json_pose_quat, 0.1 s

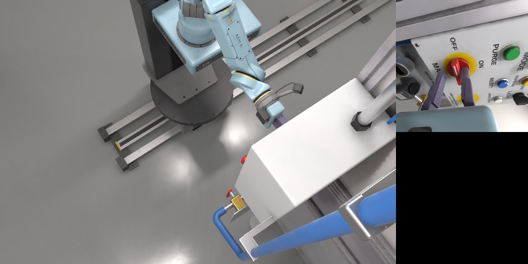R 633 -85 1203, 100 0 0, 0 3 100, 31. Camera 798 -488 2297, -26 17 -95, 55 84 0
{"arm": {"position": [0.633, -0.085, 1.203], "rotation": [0.507, 0.491, 0.511, 0.492], "gripper": 0.031}}

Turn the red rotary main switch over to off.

{"arm": {"position": [0.612, -0.085, 1.208], "rotation": [0.500, 0.497, 0.503, 0.499], "gripper": 0.071}}
